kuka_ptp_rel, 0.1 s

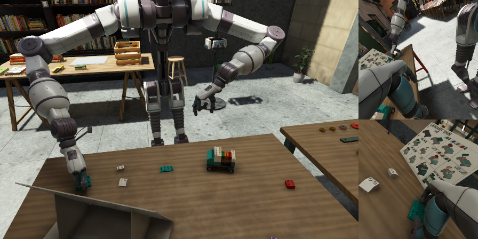R joints 38 73 -68 94 47 -21 32, 563 -500 9, 2 1 -100, 98 18 2, 31, tips 24 25 134, 22 99 144, 9 54 92. L joints 53 68 -81 132 74 -44 -29, 342 147 145, 0 0 -100, -5 100 0, 50, tips 21 -10 153, 21 -106 154, 9 -54 93. Torso joints 568. Base. Camera 1313 -267 723, -83 23 -52, 27 96 -1

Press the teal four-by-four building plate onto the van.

R: PTP_REL {A1 0.06, A2 0.14, A3 0.11, A4 0.30, A5 -0.01, A6 -0.24, A7 0.09}
R: GRIP(28.2)
R: SET_middle({middle_x 0.0, middle_y 0.4, middle_z -2.3})
L: GRIP(49.6)
